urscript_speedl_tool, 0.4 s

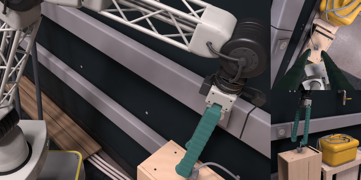R 160 710 545, -14 98 12, -43 4 -90, 65. Camera 1636, 0 64 77, 100 0 0

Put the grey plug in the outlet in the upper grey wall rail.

speedl(in_tool([0.049, -0.005, 0.102, -0.09, -0.04, -0.01]), a=5)
rq_move(189)
